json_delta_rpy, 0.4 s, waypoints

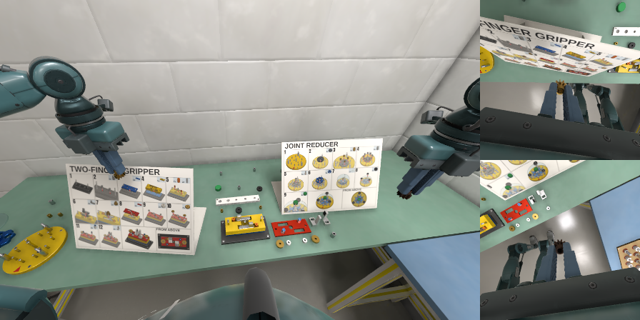R 390 -348 328, 0 -1 -100, 0 -100 1, 13. L 392 350 329, 0 0 -100, -1 -100 0, 12. Base. Head 5 38. Camera 115 9 597, 78 7 -62, 9 -100 0

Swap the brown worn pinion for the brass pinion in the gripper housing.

{"right": {"position": {"x": 0.2, "y": -1.1, "z": -0.6}, "rotation": {"roll": 0.1, "pitch": 0.0, "yaw": 0.0}, "grip": 0.00}, "left": {"position": {"x": 0.2, "y": -1.1, "z": 0.4}, "rotation": {"roll": 0.1, "pitch": 0.0, "yaw": 0.0}, "grip": 0.00}, "base": {"forward": 3.6, "left": -29.9, "turn_left": 1.3}}
